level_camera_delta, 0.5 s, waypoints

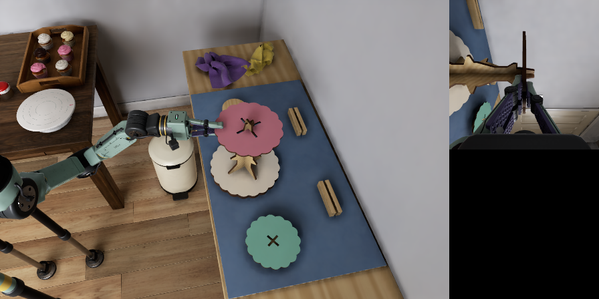R -19 758 603, 100 -1 -4, -1 -100 0, 5. Base. Camera 999, 0 82 57, 100 0 0

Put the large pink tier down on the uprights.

R500512500500499500495 B500500500
